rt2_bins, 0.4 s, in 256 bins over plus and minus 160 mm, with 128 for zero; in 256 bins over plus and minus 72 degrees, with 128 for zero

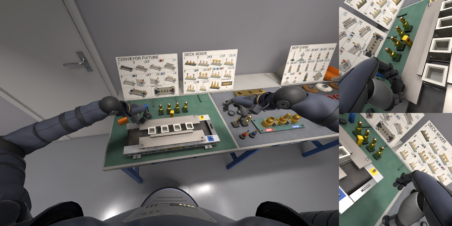R 476 -309 171, 0 0 -100, 91 42 0, 68, tips 15 5 124, 23 89 125, 7 88 126, -10 40 66, -21 39 60. L 495 151 100, 0 1 -100, -82 57 1, 25, tips 16 -27 124, 25 -67 125, 5 -66 125, -10 -41 58, -21 -40 52. Base. Head 0 50. Camera 127 0 602, 64 0 -77, 0 -100 0

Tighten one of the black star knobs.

0 128 128 128 128 128 128 74 128 128 128 128 128 128 128 128 128 128 128 128 128 128 128 128 128 128 128 128 66 229 128 128 128 128 128 128 128 128 128 128 126 126 127 127 127 128 128 128 128 128
